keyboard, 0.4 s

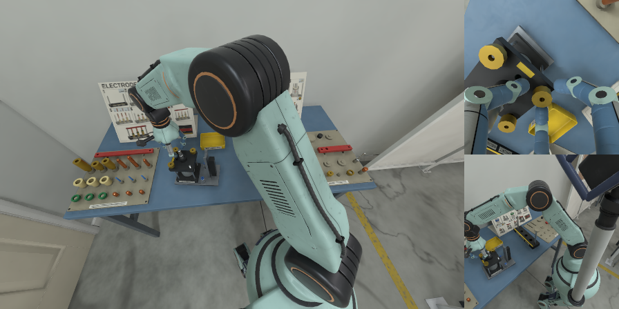R -236 510 390, 0 100 0, -22 0 98, 35, tips 0 -26 147, 22 13 146, -22 13 147. Base. Head -24 54. Camera 1520, 0 81 58, 100 0 0

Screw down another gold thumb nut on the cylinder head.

> q2
